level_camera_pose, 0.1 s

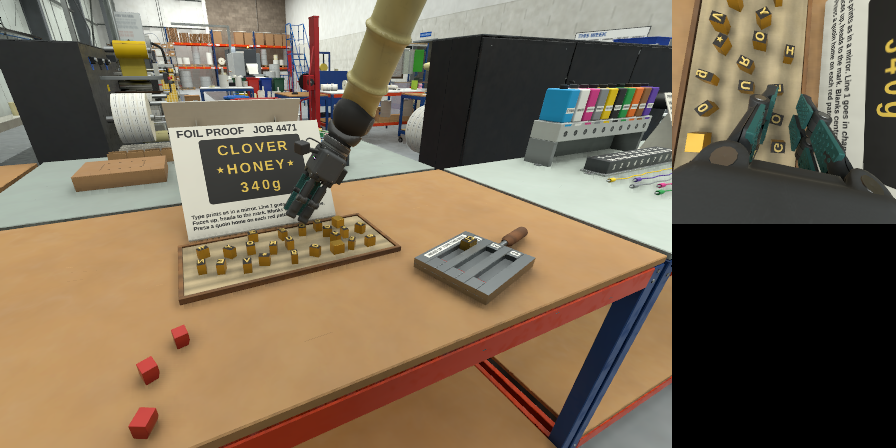R -83 281 661, -52 84 -15, -26 1 96, 27. Base. Camera 1210, 0 43 90, 100 0 0
R479570415448584485474501596027 B500500500

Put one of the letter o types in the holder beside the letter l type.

R479572414447584487477501597027
